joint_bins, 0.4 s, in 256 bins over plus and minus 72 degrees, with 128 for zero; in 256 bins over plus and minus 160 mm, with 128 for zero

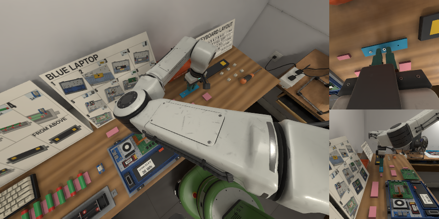R joints -36 62 100 104 -61 -87 -68, 691 -160 38, 0 0 -100, -5 -100 0, 13. Torso joints 493. Base. Head -35 68. Camera 489 162 568, 31 -22 -93, -57 -82 0

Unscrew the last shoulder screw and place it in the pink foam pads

116 143 135 145 118 133 181 36 128 128 128 128 128 128
